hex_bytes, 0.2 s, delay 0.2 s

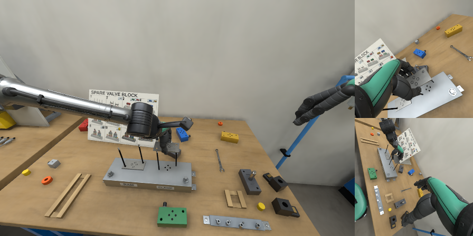R 298 147 170, 0 100 0, -60 0 80, 96, tips 15 -12 123, 21 106 124, 4 106 125, -13 107 122, -28 104 102. L -37 352 329, 10 100 0, -10 1 -100, 40, tips 16 -22 124, 21 -78 125, 4 -78 125, -12 -78 121, -27 -76 110. Base. Camera 539, 1 56 83, 100 -1 0

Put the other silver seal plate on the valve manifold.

8008008008008008000008008008008008008008008008008008008008008008007F780082B800800800BB8800800800800800800800800800800800800800800800800800800
